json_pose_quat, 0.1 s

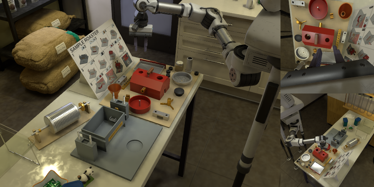R 758 19 239, -7 12 -99, 89 45 -1, 36. Base. Camera 67 1081 947, 43 -66 -62, -84 -55 0
{"arm": {"position": [0.758, 0.019, 0.239], "rotation": [0.060, -0.524, -0.849, -0.034], "gripper": 0.036}, "base": [0.000, 0.000, 0.000]}

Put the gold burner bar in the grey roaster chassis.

{"arm": {"position": [0.796, 0.004, 0.192], "rotation": [0.063, -0.595, -0.800, -0.046]}}
